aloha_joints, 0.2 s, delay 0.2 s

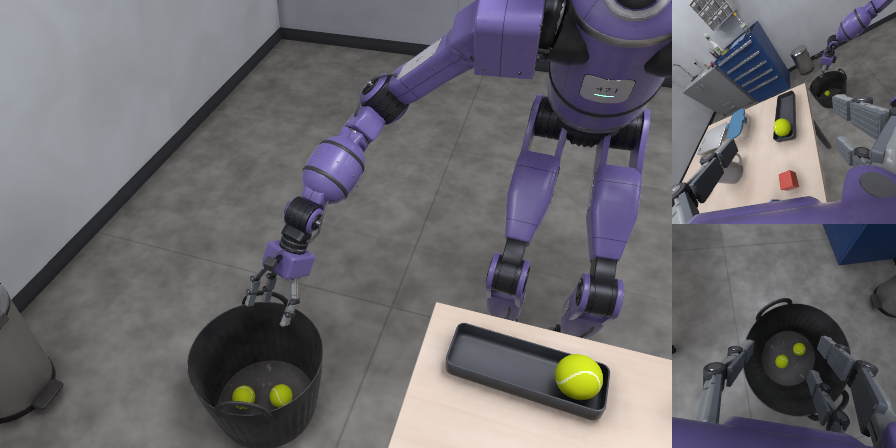R joints 10 45 13 79 -138 36 13, 422 -611 458, 47 -21 -86, -41 -91 0, 86. L joints 26 76 26 127 118 -61 122, 495 177 977, 29 -82 -49, -93 -12 -35, 128. Torso joints 292. Camera 1206 -91 1563, -68 -29 -67, -35 93 -5
[0.454, 1.320, 0.461, 2.210, 2.052, -1.063, 2.126, 1.00, 0.175, 0.777, 0.235, 1.379, -2.406, 0.636, 0.233, 0.67, 0.292]

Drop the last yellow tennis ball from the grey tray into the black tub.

[0.454, 1.320, 0.462, 2.210, 2.051, -1.063, 2.126, 1.00, 0.117, 0.817, 0.271, 1.697, -2.459, 0.843, 0.343, 0.67, 0.292]
